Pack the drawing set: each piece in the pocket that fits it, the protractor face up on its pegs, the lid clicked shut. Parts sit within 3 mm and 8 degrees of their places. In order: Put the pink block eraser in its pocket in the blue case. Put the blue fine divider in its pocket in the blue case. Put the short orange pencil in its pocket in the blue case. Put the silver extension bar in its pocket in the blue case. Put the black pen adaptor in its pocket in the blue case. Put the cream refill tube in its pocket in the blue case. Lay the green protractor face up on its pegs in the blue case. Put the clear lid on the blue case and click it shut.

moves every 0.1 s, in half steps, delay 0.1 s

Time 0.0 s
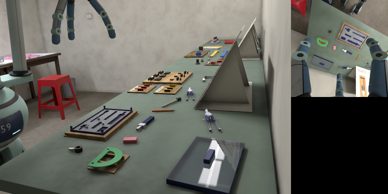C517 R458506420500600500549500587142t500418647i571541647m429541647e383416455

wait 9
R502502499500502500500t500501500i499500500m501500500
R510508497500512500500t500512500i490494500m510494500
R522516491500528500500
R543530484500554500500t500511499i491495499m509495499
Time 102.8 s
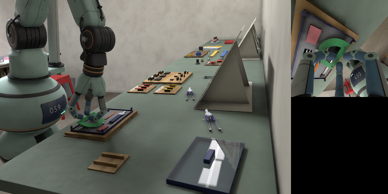C517 R449570440472595512412469537019t500483633i516509633m484509633e434439469

Ri495497499
Ri495496499
Ri495496499m499500500
Ri495496499
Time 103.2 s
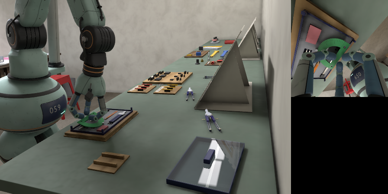C517 R449570440472595512412469537017t500482633i511508633m485509632e434438469

Ri495496499
Ri495495499
Ri495495499
Rt500502499i498496497m502499499
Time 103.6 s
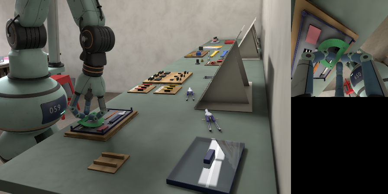C517 R448570440472595512412469537014t500482632i508507634m485509632e434438469

Rt500504498i495495494m505497497
Rt500506497i494494493m507496496
Rt500504498
Rt500503499
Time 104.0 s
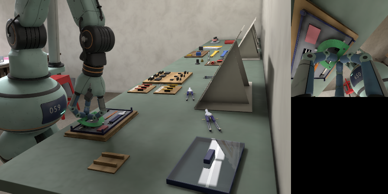C517 R448570440471595512412469537007t500487630i505507632m489507630e434438469

Ri495494496
Rm502498499
Rm503498499
Rt500501500i495493496
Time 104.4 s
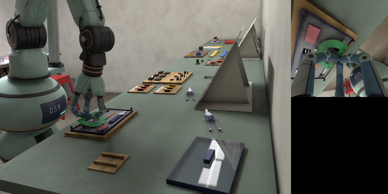C517 R448570440471595512412469537004t500488630i504506632m490506630e434438469

R506498498499500498500
R506496498498500494500t500501500
R506496498496498489500t500501500m503497498
R500502500501500502500
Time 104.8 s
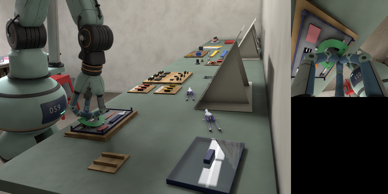C517 R448569440474596511411472537003t500489630i503506632m490506630e433437469

hold
Rt500501500i495494496m504499498
hold
hold
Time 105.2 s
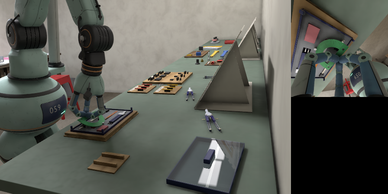C517 R448569440472595512412470537001t500490629i503504632m490505630e434438469

R504492499i495495496m504499498
R504486499499500498500t500497501i501498498m500501500
R502488499494500489500t500491503i510504500m494504501
R498496501491500480500t500489503i515507501m491506502
